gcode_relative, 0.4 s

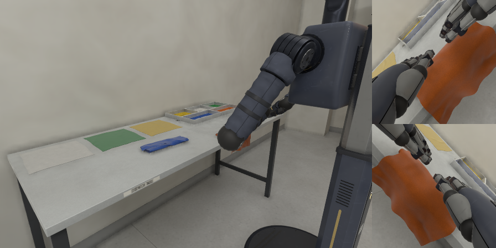R 402 -126 823, 20 11 -97, 84 49 23, 29, tips 55 104 75, 26 143 97, 5 153 102, -17 145 98, -40 122 87. L 390 25 823, 22 -4 -97, -96 20 -22, 29, tips 55 -104 74, 26 -141 100, 4 -154 102, -17 -142 101, -40 -123 85. Base. Camera -277 908 1211, 76 -58 -29, -61 -80 0

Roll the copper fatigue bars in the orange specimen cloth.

T1 G91 G1 X0.3 Y3.4 Z-24.5 A4.2 B-7.4 C-0.3 S29.2
T1 M100 (little) 0.0 1.1 -1.2
T2 G91 G1 X1.8 Y-4.6 Z-24.2 A-1.9 B-8.4 C0.2 S28.4
